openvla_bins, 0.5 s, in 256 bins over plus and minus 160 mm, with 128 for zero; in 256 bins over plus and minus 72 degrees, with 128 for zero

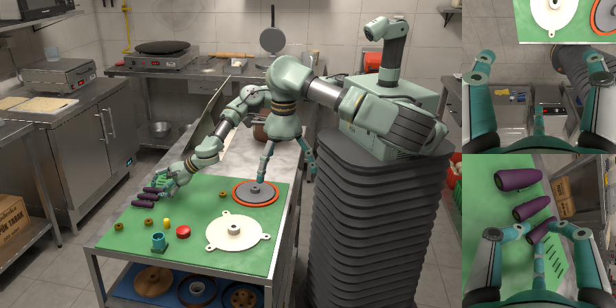R -265 130 1389, -77 55 33, -27 -75 60, 34, tips 0 -25 146, 22 12 147, -22 13 147. L 130 31 966, 3 89 46, -26 -44 86, 142, tips 0 82 147, 71 -41 147, -71 -41 147. Base. Camera 779, -3 -89 -46

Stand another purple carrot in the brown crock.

128 128 129 128 128 128 44 128 131 128 125 126 128 131 126 128 128 128 128 128 128 128 255 128 128 128 128 128 128 128 128 128 128 128 128
